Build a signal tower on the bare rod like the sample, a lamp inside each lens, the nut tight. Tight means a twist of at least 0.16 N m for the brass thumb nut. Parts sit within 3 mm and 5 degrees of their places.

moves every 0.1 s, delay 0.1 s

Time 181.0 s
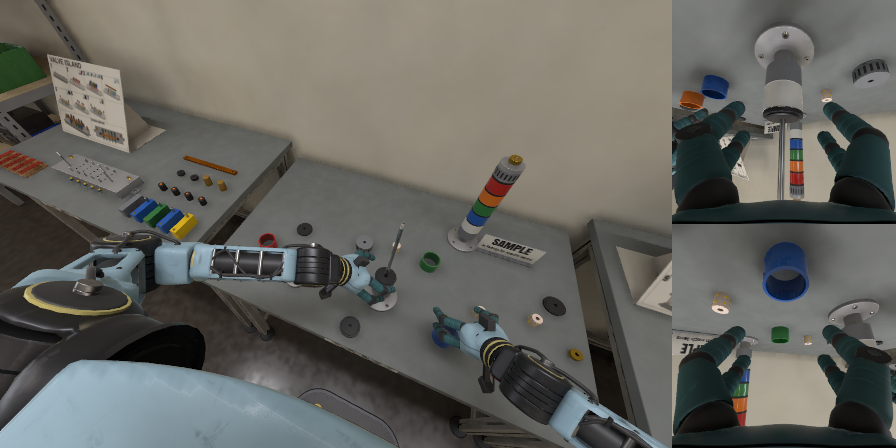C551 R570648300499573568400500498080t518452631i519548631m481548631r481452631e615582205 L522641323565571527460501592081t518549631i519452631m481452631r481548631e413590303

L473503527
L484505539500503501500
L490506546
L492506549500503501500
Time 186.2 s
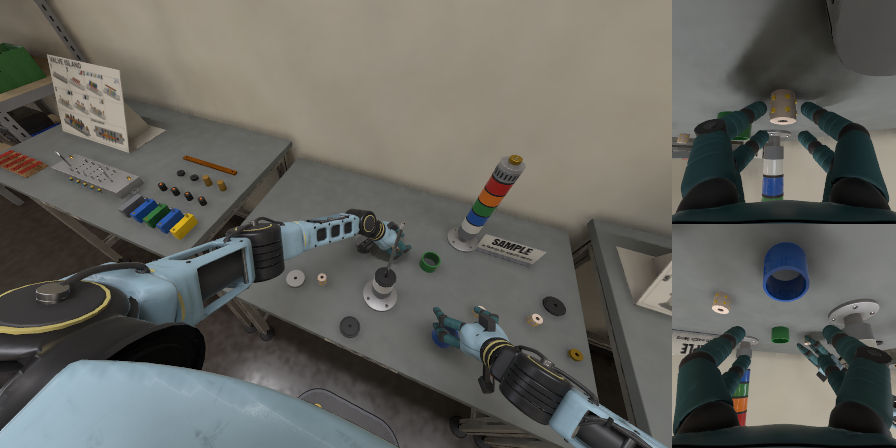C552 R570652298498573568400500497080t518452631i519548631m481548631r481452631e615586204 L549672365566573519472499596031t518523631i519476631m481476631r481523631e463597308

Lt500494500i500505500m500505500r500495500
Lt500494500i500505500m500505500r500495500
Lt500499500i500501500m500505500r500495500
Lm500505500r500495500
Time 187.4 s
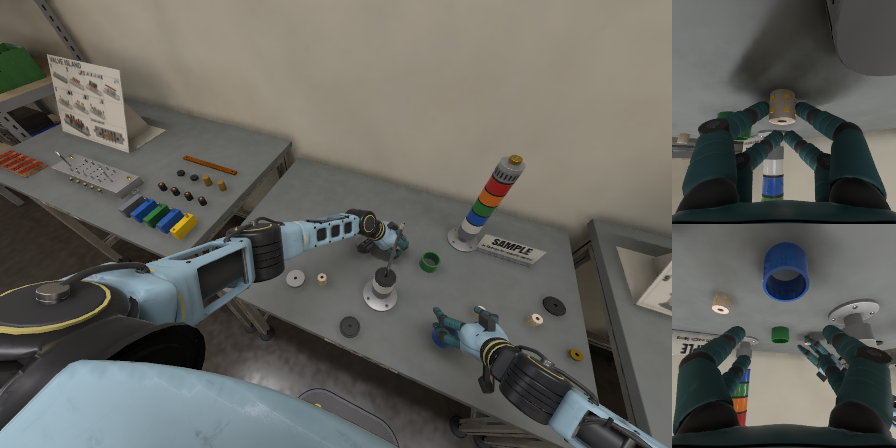C552 R570652298498573568400500497080t518452631i519548631m481548631r481452631e615586204 L549672365566573519472499596024t518518631i519478631m481493631r481507631e463597308

L499498498r500493496
Lt500494498i500509497m500508496r500492496
Li500509498
Lt500494498
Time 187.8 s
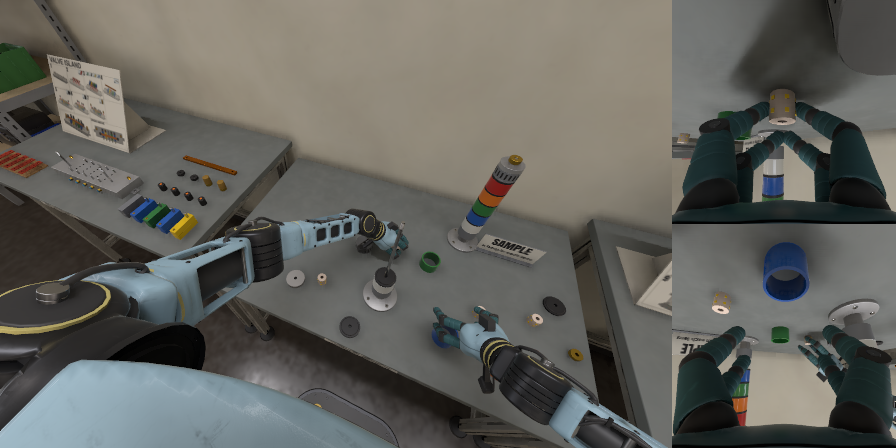C552 R570652298498573568400500497080t518452631i519548631m481548631r481452631e615586204 L549671364565573520472499596021t518517631i519480630m481494630r481506630e462597308

L499499499i500510497m500508496r500492496
Lt500493498m500509496r500491496
Li500511497
Lr500490496
Li500512496m500510495
Lt500493497r500490495
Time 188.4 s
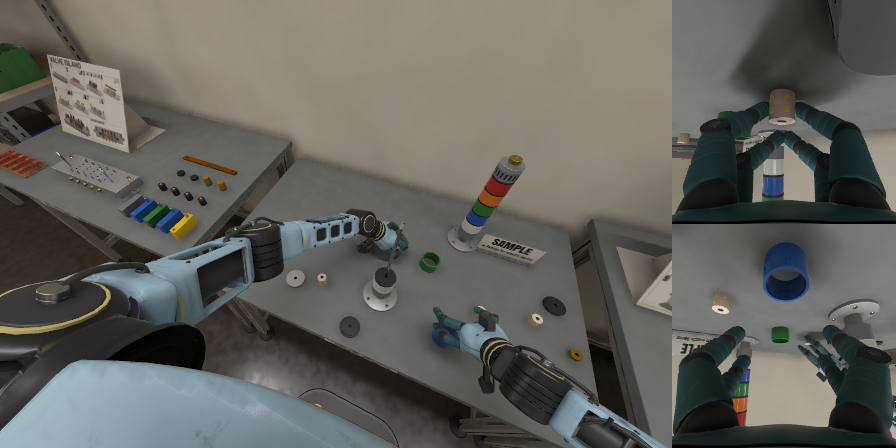C552 R570652298498573568400500497080t518452631i519548631m481548631r481452631e615586204 L549671364566573519472499596020t518516631i519480631m481494630r481506630e462597308

Lt500492497i500513496m500511495r500489495
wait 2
Li500514495m500512494r500488494
Lt500492497
Lt500491497i500515495
Lm500513494r500487494
Lm500513493r500487493
Li500516495m500514493
Li500516494r500486493
Lt500490497
Li500517494m500515492
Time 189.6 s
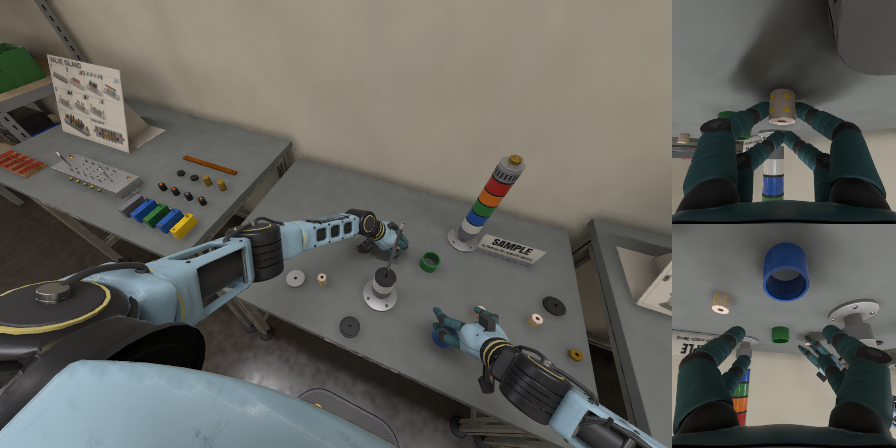C552 R570652298498573568400500497080t518452631i519548631m481548631r481452631e615586204 L549671364566573519472499596019t518516630i519480631m481494630r481505630e462597308

L499496499r500485492
L499493499t500489496
L499486498m500516492
L499478498i500518494
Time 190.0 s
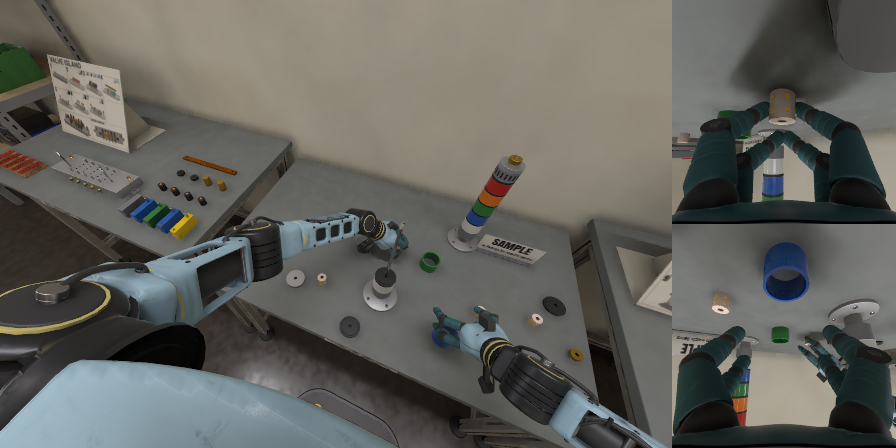C552 R570652298498573568400500497080t518452631i519548631m481548631r481452631e615586204 L549671364565573520472499596019t518516631i519480631m481494630r481505630e462596308

L498468497i500518493m500516491r500484491
L496460496499499500500t500488496i500519493m500517491r500483491e473483517
L493455494
L489453493499498500500
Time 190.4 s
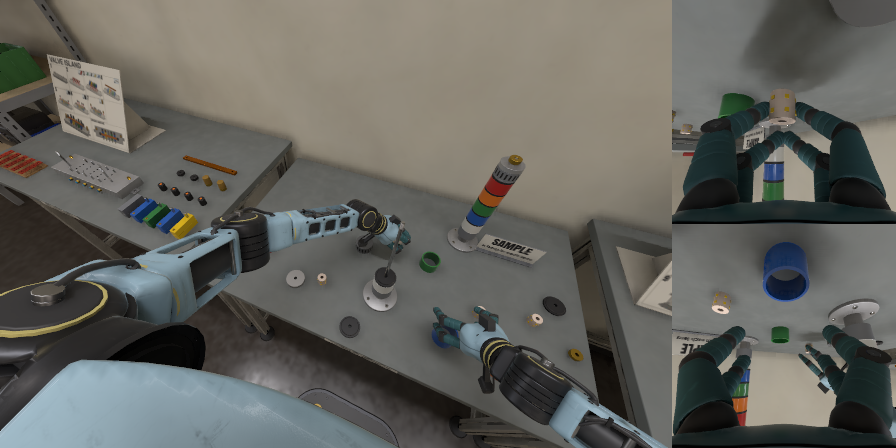C552 R569652298498573568400500497080t518452631i519548631m481548631r481452631e615586204 L549660364565573520471499596019t518516631i519481631m481494630r481505630e452591314

L487452492
L485452491500498500500
L484453490499498500500
L484453490
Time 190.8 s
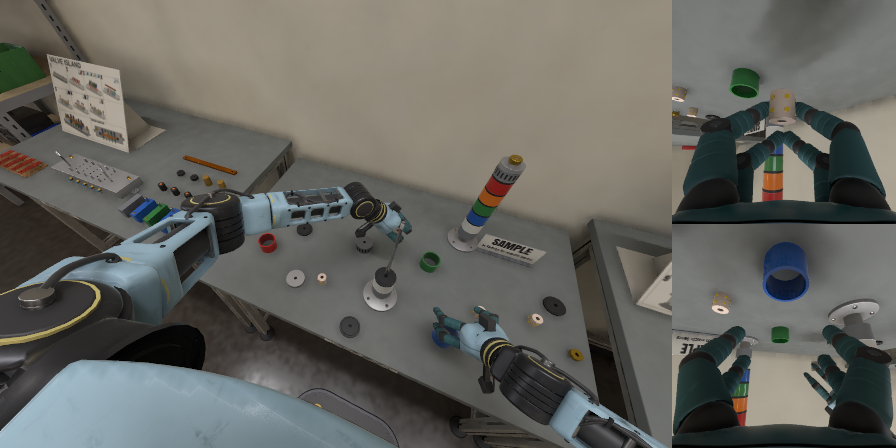C552 R570652298498573568400500497080t518452631i519548631m481548631r481452631e615586204 L545645361564573522469499595019t518516631i519481631m481494630r481505630e441585317

L485454491499498500500
L485454491
L486454492499498500500
L486453492
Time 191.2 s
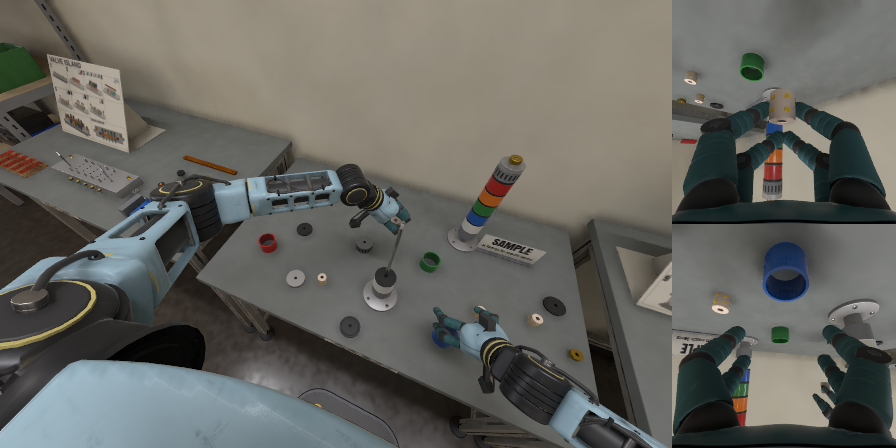C552 R570652298498573568400500497080t518452631i519548631m481548631r481452631e615586204 L540629359564573523466500594019t518515631i519481631m481494630r481505630e433580318

L486453492499498500500
L485453493e484479503
L485454493499498500500
L485454493
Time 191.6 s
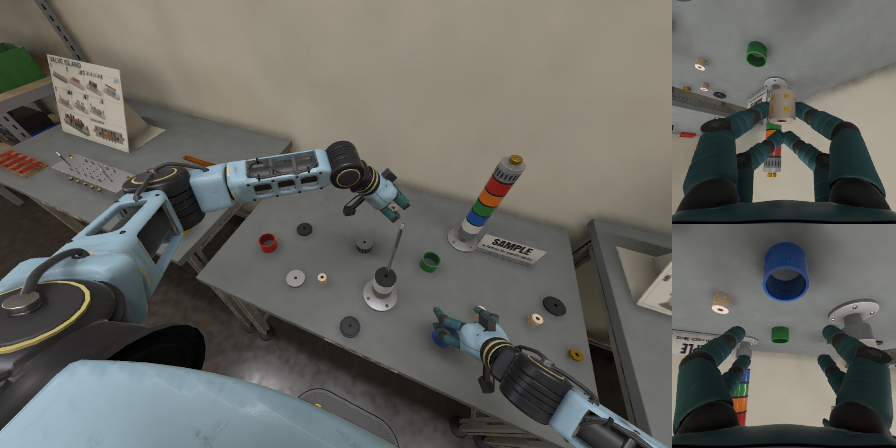C552 R570652298498573568400500497080t518452631i519548631m481548631r481452631e615586204 L535614356563574524464500593019t518515631i519481631m481494630r481505630e427574319

L486453492500498500500
L486453491500498500500
L486452490499498501500
L485453489499498501500
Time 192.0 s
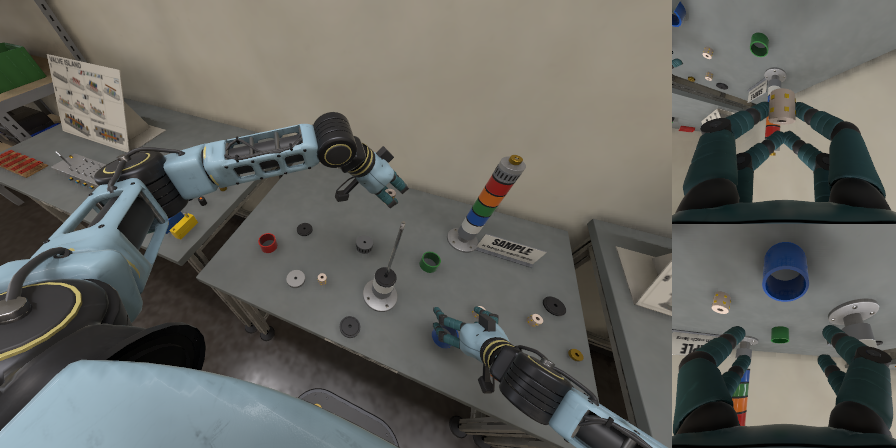C552 R570652298498573568400500497080t518452631i519548631m481548631r481452631e616586204 L531599354563573526461501592019t518515631i519481631m481494630r481505630e423568319

L488457483
L492463475500498500500
L499473465
L506484458
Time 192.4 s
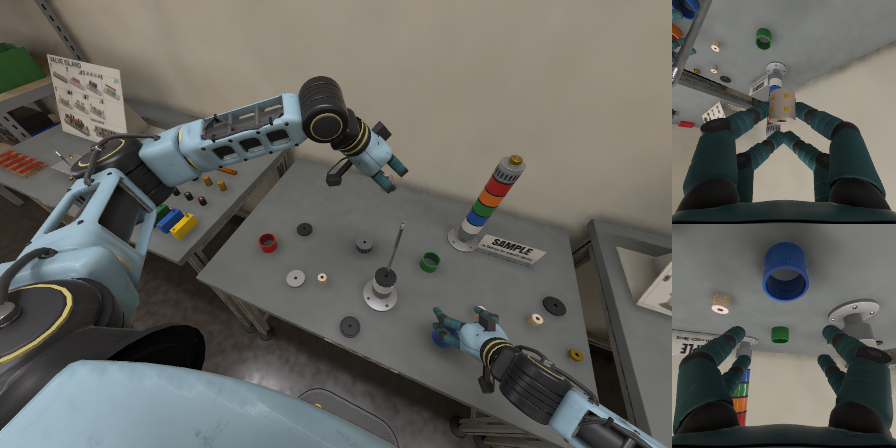C552 R570652298498573568400500497080t518452631i519548631m481548631r481452631e616586204 L527587349562574527460501591019t518515631i519481631m481494630r481505630e421564319

L511493454
L513498453
L512502457e513498505
L510505463
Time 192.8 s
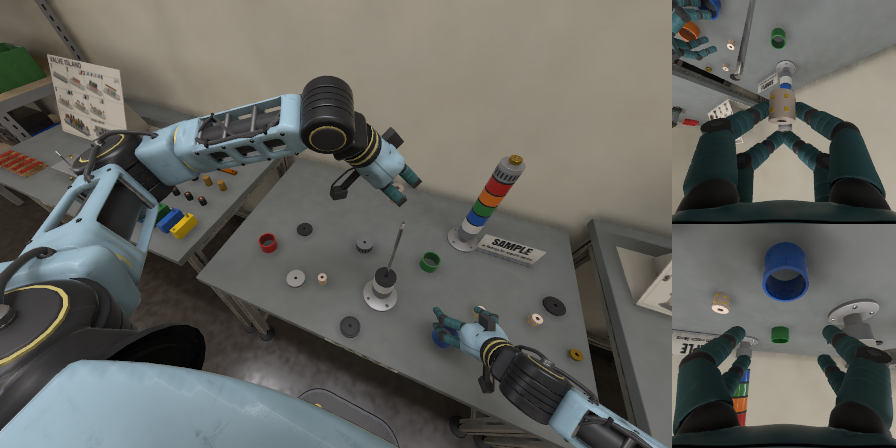C551 R570648300499573568400500498080t518452631i519548631m481548631r481452631e615582205 L532579336562574527460501591018t518515631i519481631m481494630r481505630e425559324

L506507475
L503509486
L501507495
hold
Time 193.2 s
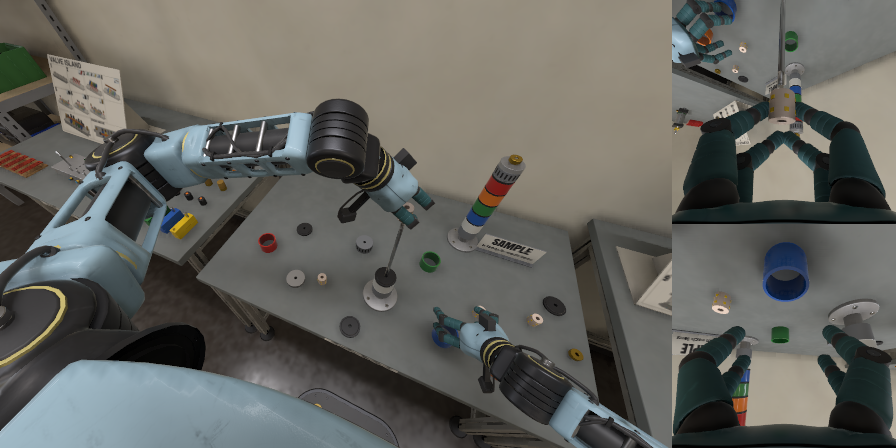C551 R570648300499573568400500498080t518452631i519548631m481548631r481452631e615582205 L534581328562574527460501592018t518515631i519481631m481494630r481505630e427559325

hold
L499500499
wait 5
L500500499
hold
hold
hold
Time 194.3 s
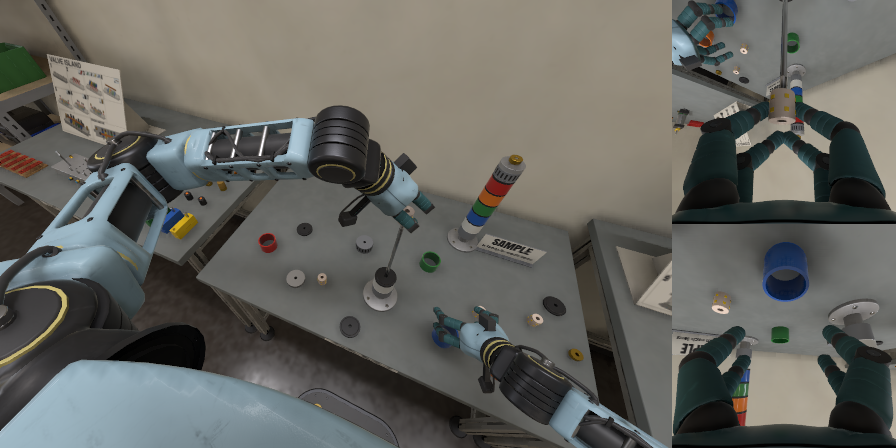C551 R570648300499573568400500498080t518452631i519548631m481548631r481452631e615582205 L534582328562574526460501592018t518515631i519481631m481494630r481505630e427559325

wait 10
L499500500
L499501500
L499502500
L499503500
L499503499
L499504499
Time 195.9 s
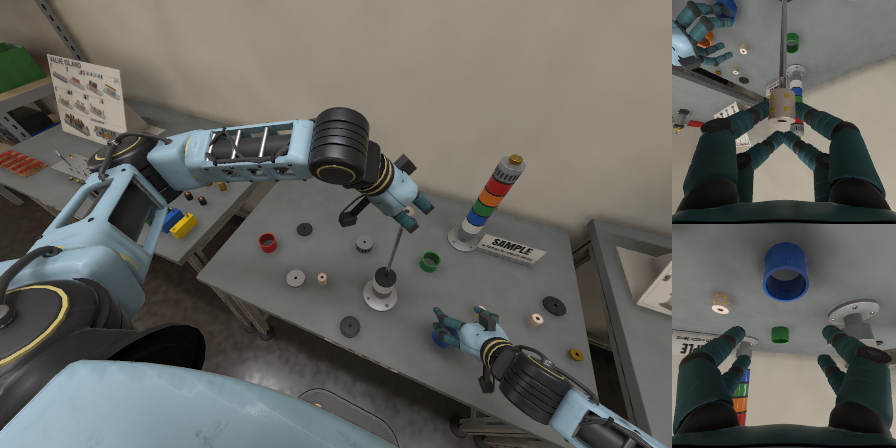C551 R570648300499573568400500498080t518452631i519548631m481548631r481452631e615582205 L534583329562574526460501592018t518515631i519481631m481494630r481505630e426560324

L499504499
L499504499
L499504500
L499504499
